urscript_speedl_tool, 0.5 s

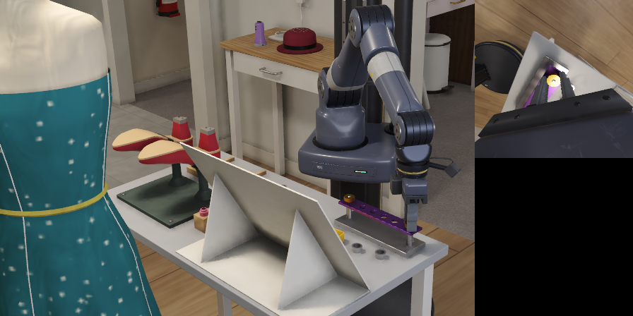R 339 791 1422, 0 100 1, -4 1 -100, 25. Camera 1663, -2 40 92, 100 6 0

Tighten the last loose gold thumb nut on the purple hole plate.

speedl(in_tool([0.000, -0.002, 0.000, 0.00, 0.00, 0.38]), a=5)
rq_move(210)
